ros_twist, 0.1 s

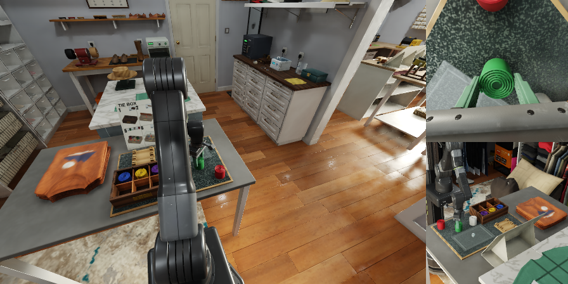R 529 -162 62, 0 0 -100, -70 71 0, 54. Base. Camera -88 -29 728, 72 -25 -65, -33 -94 0

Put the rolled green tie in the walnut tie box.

twist: {linear: {x: -0.005, y: 0.001, z: 0.017}, angular: {x: 0.00, y: 0.00, z: 0.00}}
gripper: {position: 0.044}
cmd_vel: {linear: {x: 0.000, y: 0.000}, angular: {z: 0.00}}
